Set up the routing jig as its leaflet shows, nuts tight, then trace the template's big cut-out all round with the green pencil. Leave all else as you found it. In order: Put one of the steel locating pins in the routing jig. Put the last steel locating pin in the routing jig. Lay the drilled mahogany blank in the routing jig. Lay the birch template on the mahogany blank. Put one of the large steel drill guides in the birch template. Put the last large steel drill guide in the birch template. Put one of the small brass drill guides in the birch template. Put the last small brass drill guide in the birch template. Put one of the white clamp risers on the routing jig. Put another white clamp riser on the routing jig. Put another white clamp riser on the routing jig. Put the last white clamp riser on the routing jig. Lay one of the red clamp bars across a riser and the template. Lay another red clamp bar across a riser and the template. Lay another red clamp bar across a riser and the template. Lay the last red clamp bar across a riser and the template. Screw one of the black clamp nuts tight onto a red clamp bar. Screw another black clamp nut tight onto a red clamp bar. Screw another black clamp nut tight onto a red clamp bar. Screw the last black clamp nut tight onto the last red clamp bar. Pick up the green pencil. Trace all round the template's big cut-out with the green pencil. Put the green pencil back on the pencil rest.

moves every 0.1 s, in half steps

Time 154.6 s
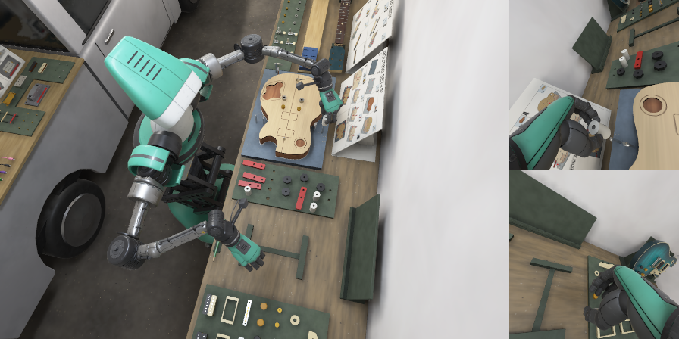C564 R479772303500600501578500438028t515525624i521568625m504569625r488569622l473571609e380750301 L557788448500600500455500589018t515468624i524435625m506436625r490457556l478458550e482755518

L502526509
L502518501
hold
hold
hold
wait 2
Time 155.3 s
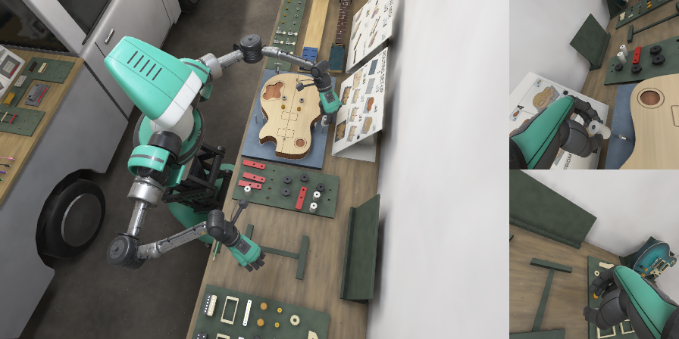C564 R479772303500600500578500438028t515525624i521568625m504569625r488569622l473571609e380750301 L557792449500600500455500589018t515468624i524435625m506436625r490457556l478458550e481756519

L499498498
hold
L500498500
hold
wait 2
L498504499
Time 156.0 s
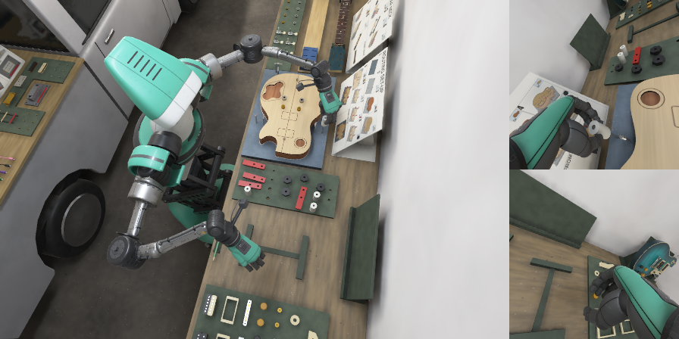C564 R479772303500600500578500438028t515525624i521568625m504569625r488569622l473571609e380750301 L557792449500600500455500589018t515468624i524435625m506436625r490457556l478458550e481756519

L498508499
L499510502t501488497i498508498
L499510502
L499510502
L500510500
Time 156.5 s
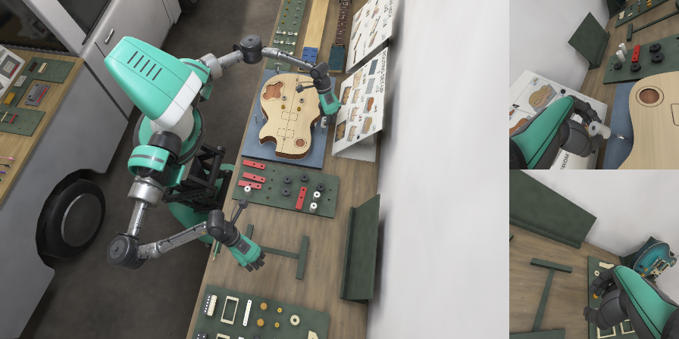C564 R479772303500600500578500438028t515525624i521568625m504569625r488569622l473571609e380750301 L557795449500600500455500589018t515469624i523435625m505437625r490457556l478458550e481757519

L500508500
L499508502
L499508502
L499508502
hold
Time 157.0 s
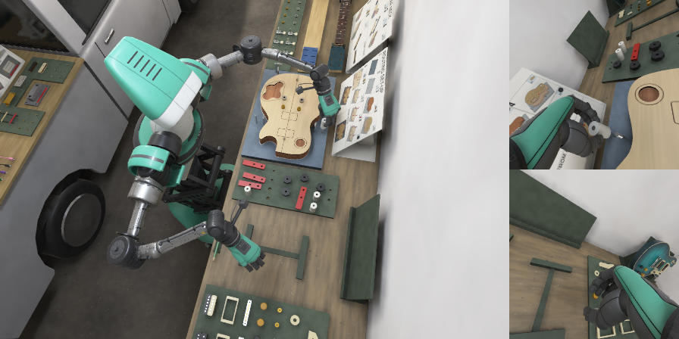C564 R479772303500600500578500438028t515525624i521568625m504569625r488569622l473571609e380750301 L557798449500600500455500589018t515469624i523435625m505437625r490457556l478458550e481758520

hold
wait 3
L499500502
hold
hold
L499520502
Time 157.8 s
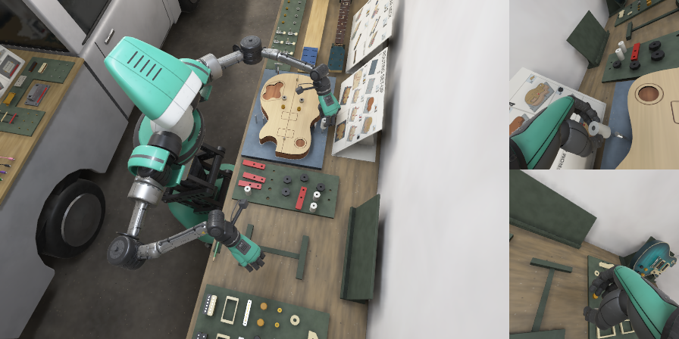C564 R479772303500600501578500438028t515525624i521568625m504569625r488569622l473571609e380750301 L557798449500600500455500589018t515469624i523435625m505437625r490457556l478458550e481758520

L499540502
L499548502
L501546504
L501536504t500487496m501506498
L499524504
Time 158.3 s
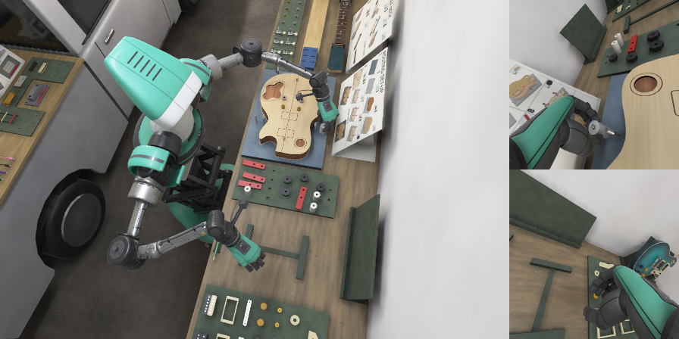C564 R479772302500600501578500438028t515525624i521568625m504569625r488569622l473571609e380750301 L557808449500600500455500589018t515468624i523434625m506436625r490457556l478458550e480762520

L499514504
hold
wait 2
Lt500494498i500504499m500504499
Lt500501500i500501500m500501500
Li500499500m500499500
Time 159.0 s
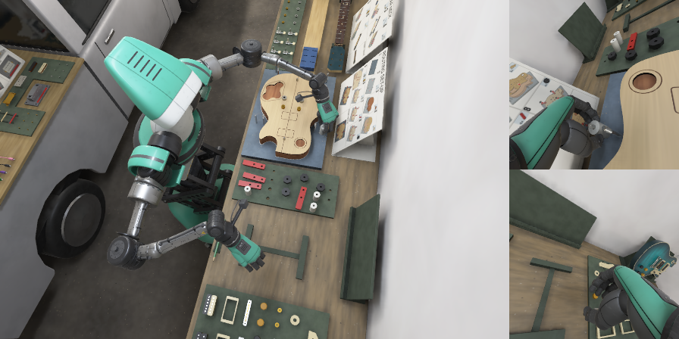C564 R479772303500600501578500438028t515525624i521568625m504569625r488569622l473571609e380750301 L557810450500600500455500589020t515469624i524433626m507435626r490457556l478458550e480763520

Lt500502500i499498500m500498500
L499500502t500502500i499498500
Lt500503500i499498500m500498500
Lt500510500i500492499m500492499r500500503l501502503
Li501490499m500490499r500501503l500501503
